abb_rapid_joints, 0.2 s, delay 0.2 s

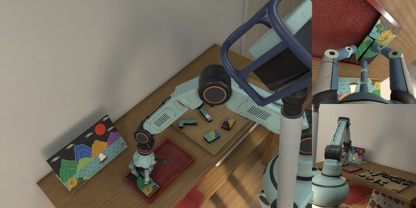R joints -39 44 88 12 34 -62, 421 419 42, 0 25 -97, -2 97 25, 42, tips 0 -29 147, 25 14 146, -25 15 147. Torso joints 278. Base. Camera -226 748 1221, 56 -40 -73, -69 -71 -13
MoveAbsJ [-38.6,43.8,87.8,11.9,33.9,-62.3], vmax, fine, tool0;
g_MoveTo 42.0;
Set_thumb [0.0,-28.8,146.8];
Set_index [25.1,14.4,146.1];
Set_middle [-25.1,14.7,146.5];
Set_torso [277.6];
Set_base [0.0,0.0,0.0];

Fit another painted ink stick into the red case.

MoveAbsJ [-39.3,44.2,87.0,11.4,34.3,-61.2], vmax, fine, tool0;
g_MoveTo 42.1;
Set_thumb [0.0,-28.8,146.9];
Set_index [25.8,14.7,146.2];
Set_middle [-25.2,15.0,146.5];
Set_base [0.1,0.1,0.0];
